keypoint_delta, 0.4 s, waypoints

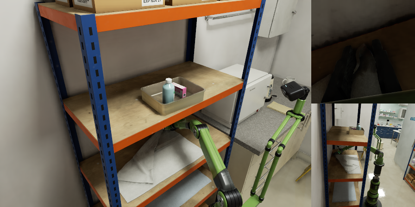R 52 915 1269, -48 52 71, 83 0 56, 29. Camera 1875, 0 50 86, 100 1 0

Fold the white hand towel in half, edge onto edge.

R500500500524500516477500484
